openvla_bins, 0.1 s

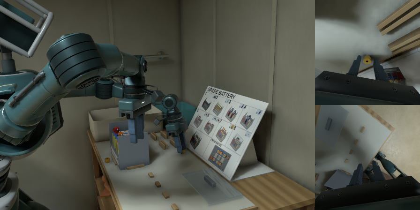R -61 94 859, 3 97 23, -43 22 -88, 28. L 106 186 1253, 24 96 11, 49 -22 84, 36. Base. Camera 1289, -5 -97 -23

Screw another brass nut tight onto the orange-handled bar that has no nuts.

128 128 128 128 128 128 65 128 128 128 129 128 129 84 128 128 128
